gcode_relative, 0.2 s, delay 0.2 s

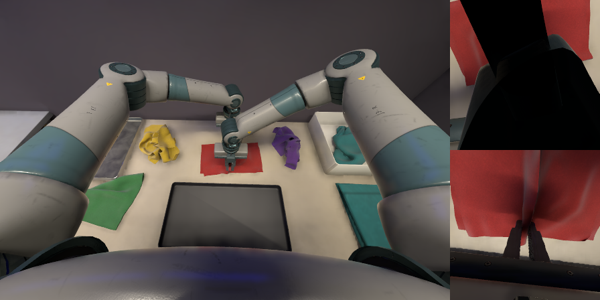R 487 -10 14, 0 0 -100, 0 -100 0, 14. L 627 -10 47, 0 0 -100, 0 100 0, 4. Base. Camera 127 2 686, 56 2 -82, 3 -100 0

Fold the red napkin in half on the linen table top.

T1 G91 G1 X0.0 Y-0.3 Z9.6 A0.0 B0.0 C0.0 S4.8
T2 G91 G1 X0.4 Y0.0 Z-0.3 A0.0 B0.0 C0.0 S5.3
